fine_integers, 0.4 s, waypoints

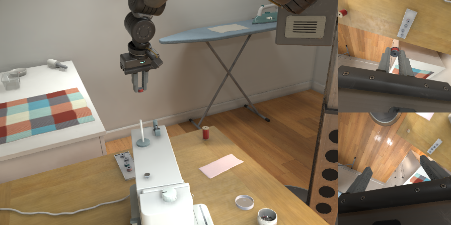R 380 68 1414, 0 0 -100, 0 100 0, 110. L 511 465 1087, 20 -17 -96, 66 75 1, 19. Camera 32 1299 1467, 37 -81 -45, -92 -38 -7
37976,6846,141435,-27,31413,1,11000,51096,46523,108746,10198,27019,-1290,1908

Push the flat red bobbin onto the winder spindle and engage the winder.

38075,6876,141425,-24,31411,-6,11000,43321,56840,111792,13510,25783,-1715,1342
